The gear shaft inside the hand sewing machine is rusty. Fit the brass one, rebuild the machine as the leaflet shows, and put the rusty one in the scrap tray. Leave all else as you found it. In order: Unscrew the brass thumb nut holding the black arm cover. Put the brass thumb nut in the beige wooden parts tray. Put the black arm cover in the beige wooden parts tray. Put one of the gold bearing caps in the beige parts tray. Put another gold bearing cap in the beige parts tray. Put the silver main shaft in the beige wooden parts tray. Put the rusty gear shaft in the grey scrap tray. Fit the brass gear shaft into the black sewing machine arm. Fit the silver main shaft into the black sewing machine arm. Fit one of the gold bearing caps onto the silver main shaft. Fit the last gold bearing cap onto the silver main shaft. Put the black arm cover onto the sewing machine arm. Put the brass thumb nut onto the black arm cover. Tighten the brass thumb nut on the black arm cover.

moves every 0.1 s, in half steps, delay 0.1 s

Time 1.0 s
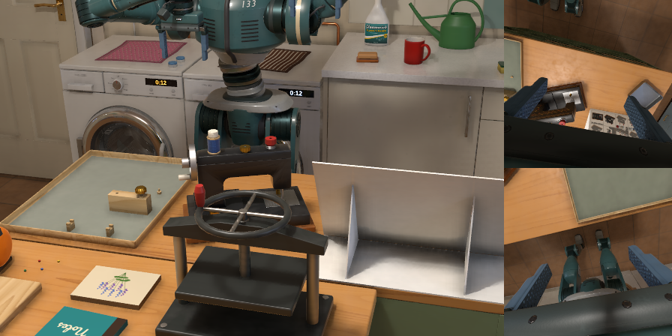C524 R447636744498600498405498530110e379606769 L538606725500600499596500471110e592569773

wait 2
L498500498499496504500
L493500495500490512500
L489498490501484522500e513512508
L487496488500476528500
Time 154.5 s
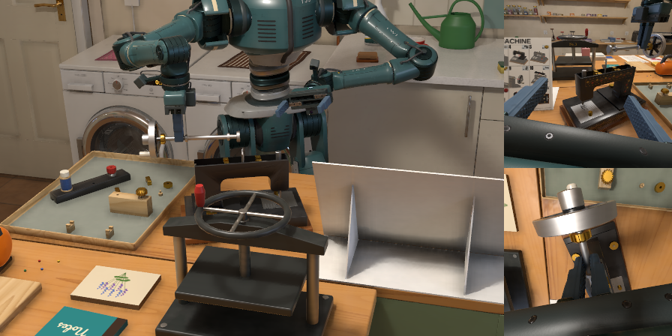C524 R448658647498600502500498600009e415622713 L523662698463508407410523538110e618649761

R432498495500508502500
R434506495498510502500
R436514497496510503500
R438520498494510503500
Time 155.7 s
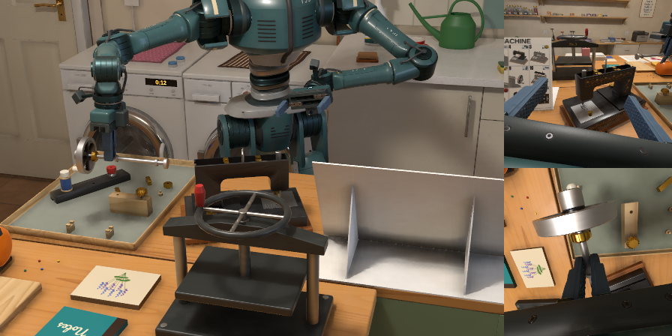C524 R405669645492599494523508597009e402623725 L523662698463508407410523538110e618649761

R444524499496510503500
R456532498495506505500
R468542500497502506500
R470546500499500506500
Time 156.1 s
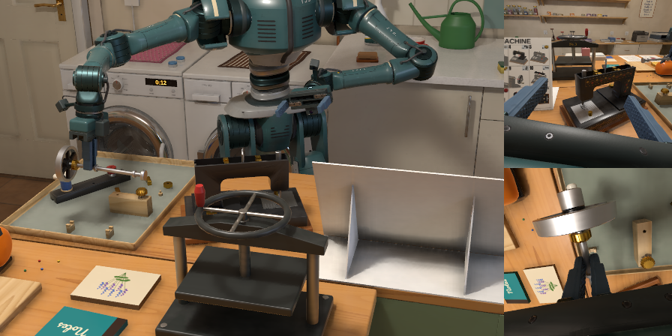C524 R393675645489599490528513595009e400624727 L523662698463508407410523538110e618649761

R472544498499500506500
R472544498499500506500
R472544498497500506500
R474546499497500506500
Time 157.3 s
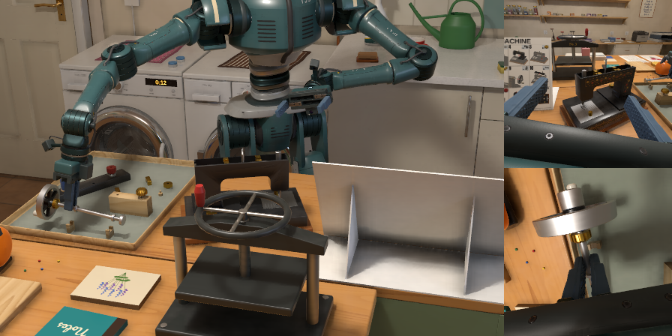C524 R379700644480597488527517595009e404632724 L523662698463508407410523538110e618649761

hold
hold
R502500502
R502504502
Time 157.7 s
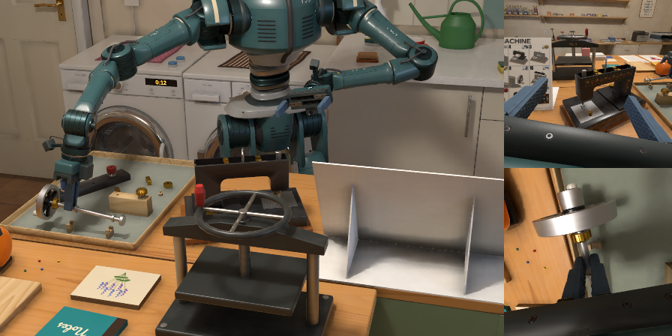C524 R379700644480597488527518595009e404632724 L523662698463508407410523538110e618649761

R501508504502502500500
R501512504
R502514502500504500500
R502514502
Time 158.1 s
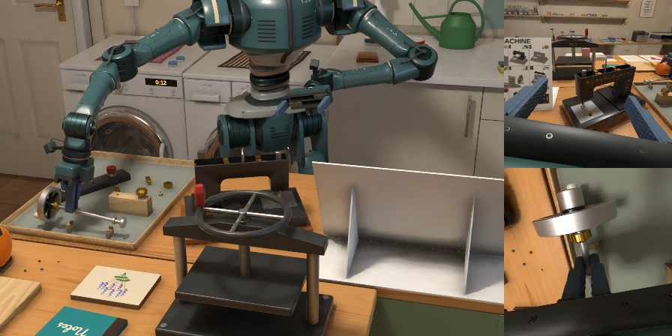C524 R379703644480597489528517595009e405633724 L523662698463508407410523538110e618649761

R502512500
R502510500500502502500
R502506500
R500502502502502500500
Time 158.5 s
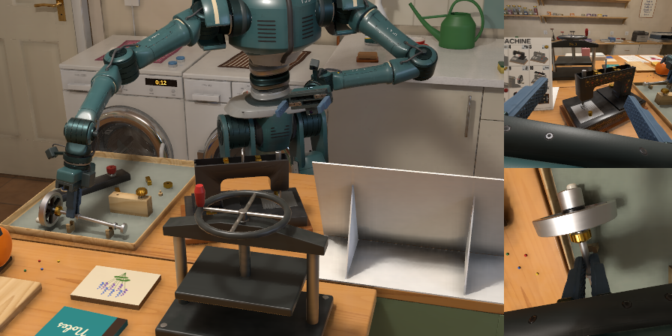C524 R380706644480597489530517594009e405634723 L523662698463508407410523538110e618649761

R500498502
hold
hold
hold
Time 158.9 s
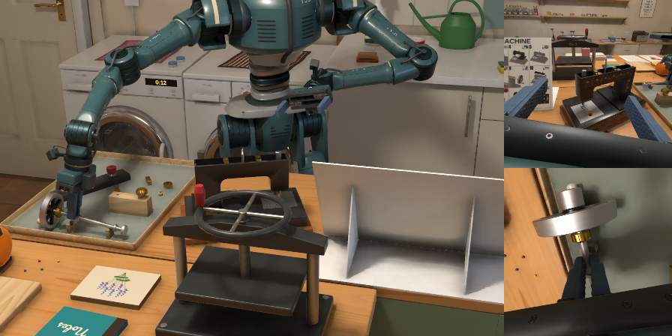C524 R380707644480597490530516594009e406635723 L523662698463508407410523538110e618649761

hold
R500498500
R500500500
R502500500
R500500500
R500500500
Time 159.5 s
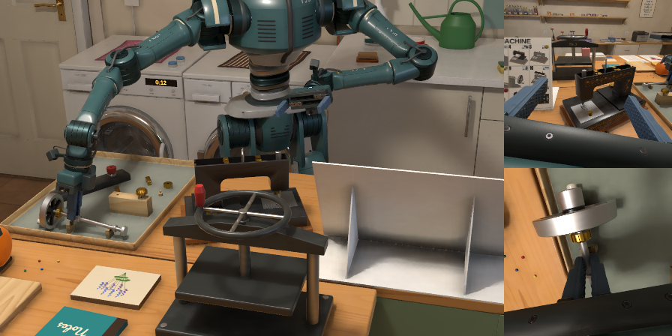C524 R380708644480597490530516594009e406635723 L523662698463508407410523538110e618649761

R500500500
R500500500
R500500500
hold
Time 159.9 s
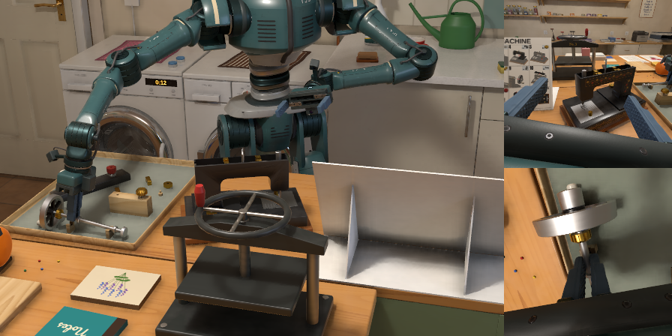C524 R380708644480597490531516594009e407635722 L523662698463508407410523538110e618649761

hold
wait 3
R502498500
hold
hold
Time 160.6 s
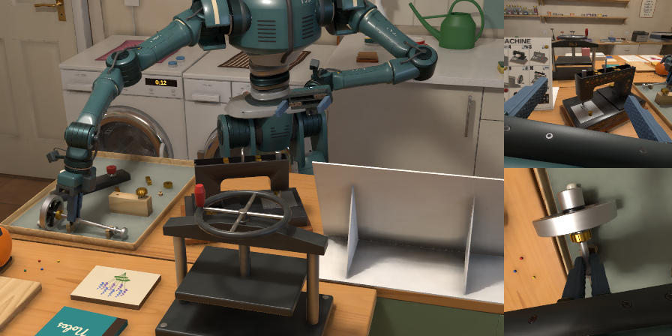C524 R380709644480597490530516594009e407636722 L523662698463508407410523538110e618649761

hold
R500500500500500500515
R500498500
R500498502500500500504
hold
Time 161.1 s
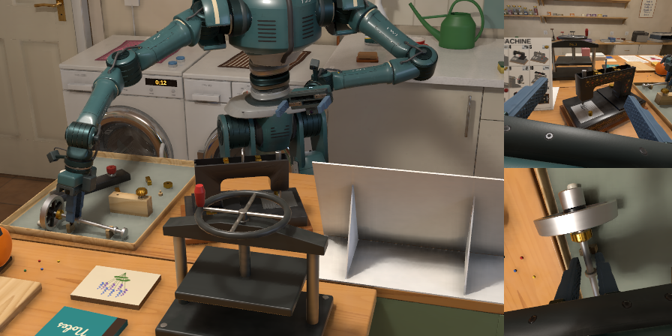C524 R380708644480597490530516594023e407636722 L523662698463507407410523538110e618649761

hold
hold
R500500500500500500503
hold
hold
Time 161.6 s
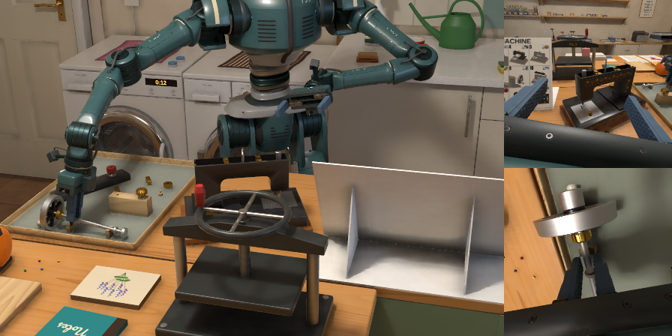C524 R380708645480597490530516594019e407636722 L523662698463507407410523538110e618649761

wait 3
R502490500500500500504
R504478501
R504472503
R505472505
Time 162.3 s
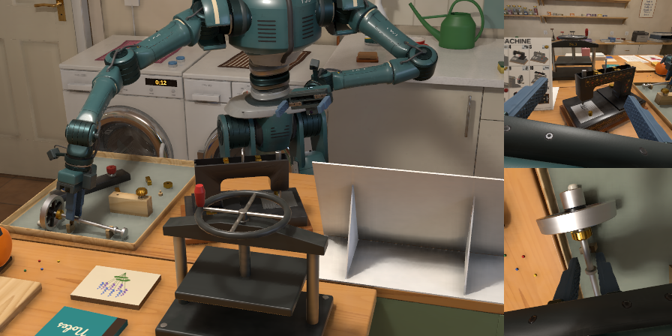C524 R380706645480597490530516594024e406634723 L523662698463507407410523538110e618649761

R507474505
R507476505
R504486503
R500494502500500500503
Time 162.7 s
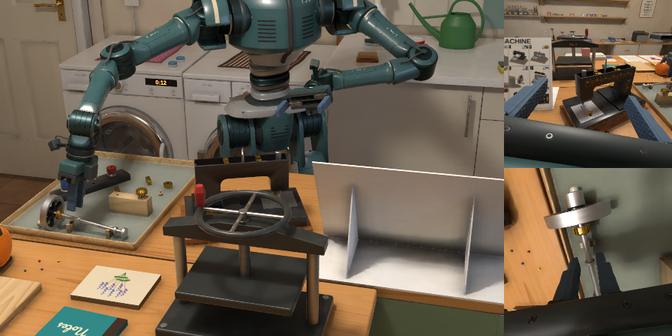C524 R382701646480597490530516594024e403632726 L523662698463507407410523538110e618649761

R500500500
R500502500500500500495
hold
hold
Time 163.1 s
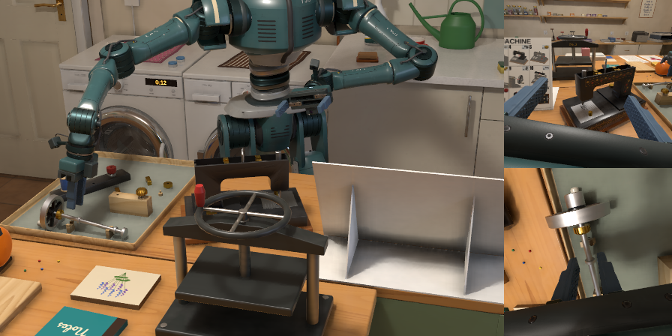C524 R382700646479597490530517594025e402631726 L523662698463507407410523538110e618649761

hold
R510482503503496494500
R519462507508492489504
R531440510514490484500
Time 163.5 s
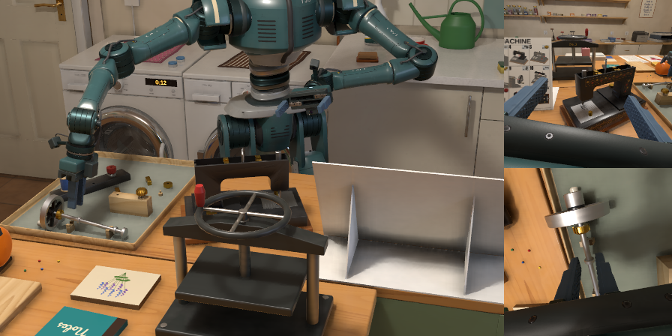C524 R382699646481598490530515594022e402631726 L523662698463508407410523538110e618649761

R543426514517488480506
R555426513515486480500
R561434510512486485500e503476494
R570446507507486493500
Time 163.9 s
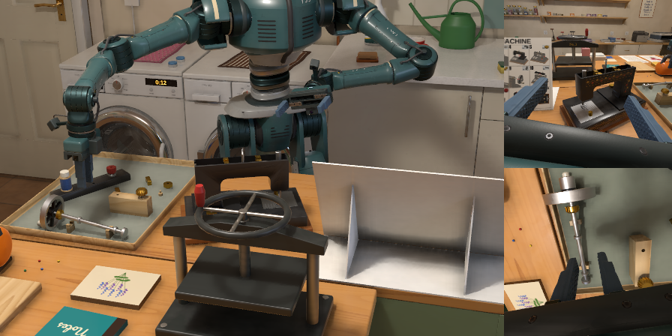C524 R391685648495600499522502597028e402627725 L523662698463507407410523538110e618649761

R578456506502486498500
R578460506502486500500
R574460502502486498503
R577462500500486498500
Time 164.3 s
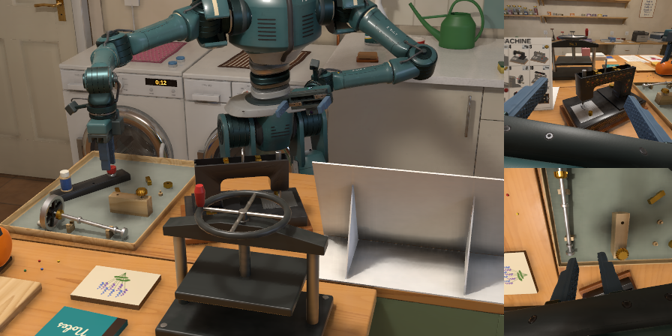C524 R407674650497600502512498599028e401623725 L523662698463508407410523538110e618648762

R581464501500486500500
R581462499500486500500
R581464497500486500503
R579468498500486500500
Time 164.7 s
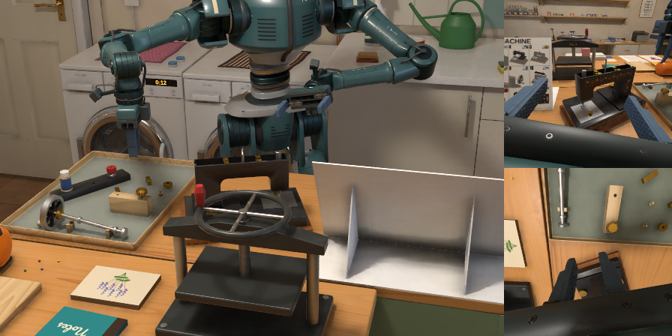C524 R422667650497600502503498600031e404622722 L523662698463507407410523538110e618648762

R577478500500486500503
R572490502500486498500
R570502501502486498503
R566506501502484500500
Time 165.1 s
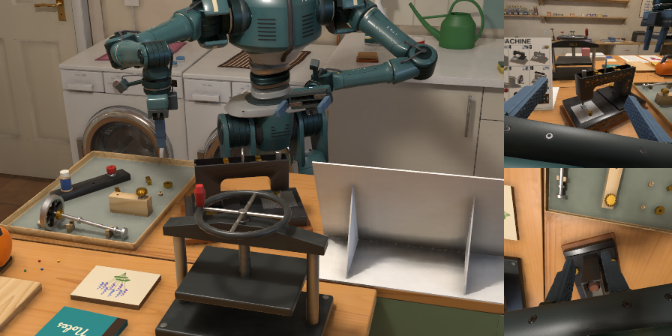C524 R440661649497600501491499600037e409622717 L523662698463507407410523538110e618648761

R566504501500484500503
R566502503500484500500
R566500505500484500500
R560502504500486500500
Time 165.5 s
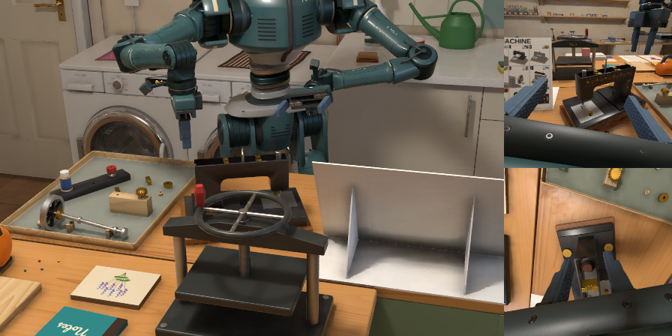C524 R455662650497600501479498598043e416624712 L523662698463507407410523538110e618648761

R550502503500490500503
R538502501500492498500
R526502501500494498500
R514502502500496500500
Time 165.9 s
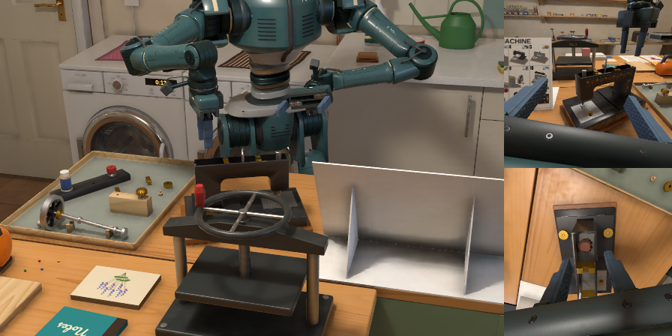C524 R466662650497600501471498596046e421624709 L523662698463507407410523538110e618648762

hold
hold
hold
R500502498500492500500
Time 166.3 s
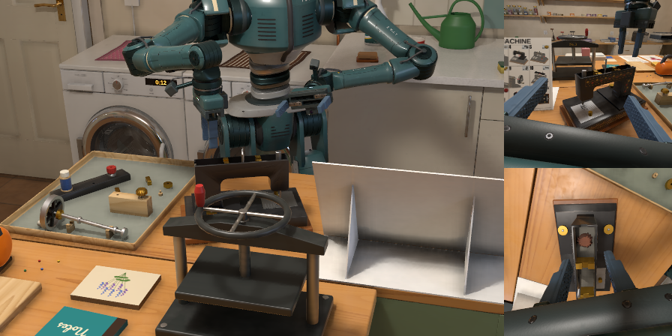C524 R468662651497600501469498595046e422625708 L523662698463507407410523538110e618648762

R500504498500484500503
R500506498500474500500
R498506500500466500494
R498506500500462500500
